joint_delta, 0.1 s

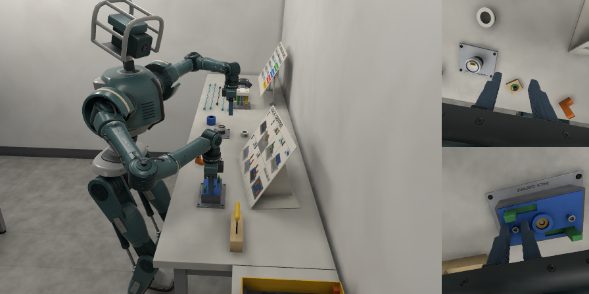R joints 66 39 -76 110 -108 95 53, 416 -142 64, 1 0 -100, -25 97 0, 17. L joints 114 86 -108 121 -85 95 50, 344 379 178, 0 0 -100, 25 -97 0, 42. Torso joints 423. Base. Camera 793 -1294 851, -25 86 -45, 96 29 2

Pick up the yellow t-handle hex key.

R508500506504510510503500 B500500500
